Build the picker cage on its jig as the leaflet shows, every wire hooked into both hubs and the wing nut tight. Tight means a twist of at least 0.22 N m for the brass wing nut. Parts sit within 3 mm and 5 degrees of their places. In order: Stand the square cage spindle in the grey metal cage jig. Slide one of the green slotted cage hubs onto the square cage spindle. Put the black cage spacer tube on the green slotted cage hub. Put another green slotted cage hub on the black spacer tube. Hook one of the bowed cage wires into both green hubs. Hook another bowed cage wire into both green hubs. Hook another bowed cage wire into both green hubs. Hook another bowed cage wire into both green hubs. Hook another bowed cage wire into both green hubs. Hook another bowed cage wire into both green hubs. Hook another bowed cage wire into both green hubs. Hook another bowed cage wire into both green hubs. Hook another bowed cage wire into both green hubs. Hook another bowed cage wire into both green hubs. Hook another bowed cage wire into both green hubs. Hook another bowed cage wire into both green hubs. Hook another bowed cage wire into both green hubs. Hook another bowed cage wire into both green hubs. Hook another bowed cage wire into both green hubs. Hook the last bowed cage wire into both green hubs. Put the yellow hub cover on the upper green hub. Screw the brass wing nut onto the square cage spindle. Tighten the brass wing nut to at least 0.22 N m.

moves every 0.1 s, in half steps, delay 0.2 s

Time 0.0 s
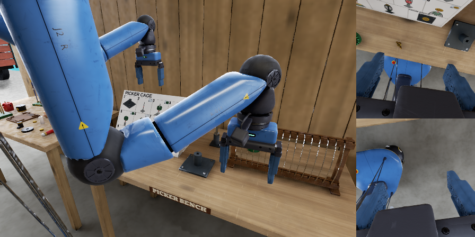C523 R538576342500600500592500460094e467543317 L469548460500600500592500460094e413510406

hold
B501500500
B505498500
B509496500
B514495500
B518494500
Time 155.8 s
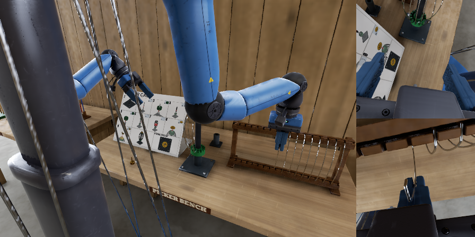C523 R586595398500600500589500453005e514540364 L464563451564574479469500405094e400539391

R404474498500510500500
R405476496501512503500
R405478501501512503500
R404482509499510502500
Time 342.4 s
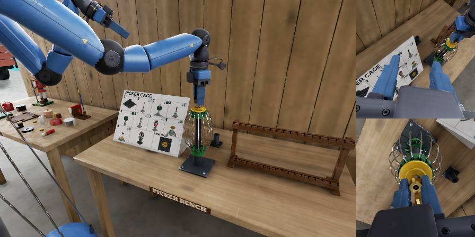C523 R519562433500600500469500595020e450512392 L447498471578561514518500402048e365532452

hold
hold
R498500499
hold
R498498499
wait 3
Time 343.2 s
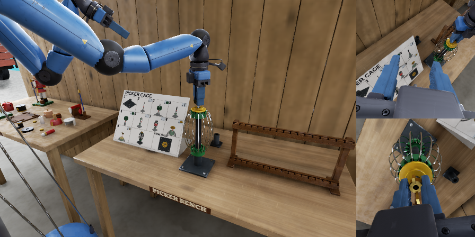C523 R519562433501600500469500595020e450512392 L447498471578561514518500402048e365532452

R500500500
hold
R500500500
R500502500
hold
R498502499
hold
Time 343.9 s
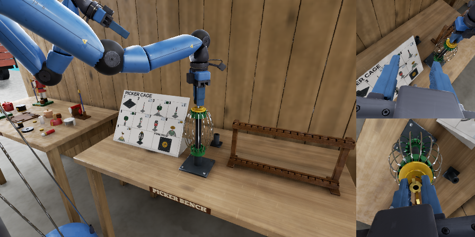C523 R519563433500600500469500595020e450512392 L447498471578561514518500402048e365532452

hold
R500498500
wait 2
R500500500
R500502500
hold
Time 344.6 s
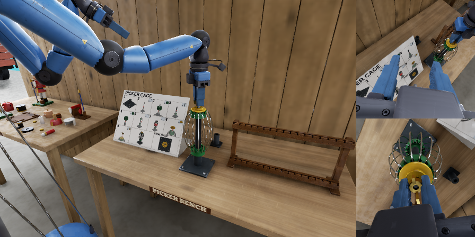C523 R519563433500600500469500595020e450512392 L447498471578561514518500402048e365532452

R500502500
R500504500
hold
R498502499
